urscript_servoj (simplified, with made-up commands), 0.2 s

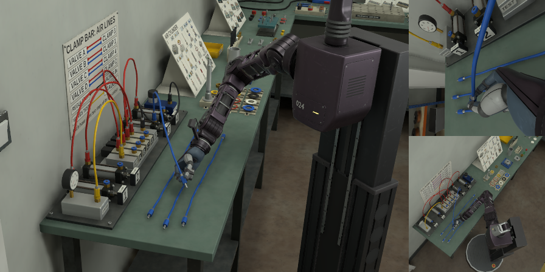R joints -27 62 -16 119 5 -15 166, 382 -222 74, 55 82 -17, 52 -50 -69, 1, tips 13 29 104, 13 49 105, 6 37 54, -8 34 49, -17 32 45. Torso joints 770. Base. Camera 1131 990 924, -50 -74 -45, -84 55 3
servoj([-0.4765, 1.0824, -0.2836, 2.0693, 0.0792, -0.2542, 2.8904])
rq_move(250)
set_thumb([0.013, 0.029, 0.104])
set_index([0.013, 0.049, 0.105])
set_middle([0.006, 0.037, 0.054])
set_ring([-0.008, 0.034, 0.049])
set_little([-0.017, 0.032, 0.045])
set_torso([0.770])
set_base([0.000, 0.000, 0.0000])

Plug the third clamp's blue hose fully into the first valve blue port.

servoj([-0.5894, 0.8386, -0.0867, 1.9470, -0.0660, 0.0247, 2.7446])
rq_move(255)
set_thumb([0.014, 0.047, 0.097])
set_index([0.016, 0.032, 0.097])
set_middle([0.006, 0.037, 0.055])
set_little([-0.017, 0.032, 0.046])
set_base([0.000, 0.000, 0.0001])
